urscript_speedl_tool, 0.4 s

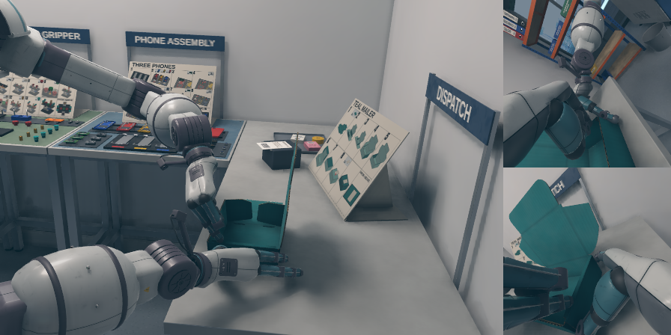R -3 565 898, 5 50 87, 100 3 -8, 119, tips 15 -24 147, 33 157 138, 6 190 126. L -51 506 908, 46 88 -15, 2 15 99, 0, tips 29 -55 100, 25 -62 154, 8 -54 93. Base. Camera 1447, 1 36 93, 100 -4 0

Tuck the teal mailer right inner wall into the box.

speedl(in_tool([0.000, 0.000, 0.000, 0.00, 0.00, 0.00]), a=5) # right
rq_move(0) # right
set_thumb([0.000, 0.000, 0.000]) # right
set_index([0.000, 0.000, 0.000]) # right
set_middle([0.000, 0.000, 0.000]) # right
speedl(in_tool([-0.003, -0.002, -0.004, 0.00, 0.00, 0.00]), a=5) # left
rq_move(255) # left
set_thumb([0.000, 0.000, 0.000]) # left
set_index([0.000, 0.000, 0.000]) # left
set_middle([0.000, 0.000, 0.000]) # left
set_base([0.000, 0.000, 0.000])
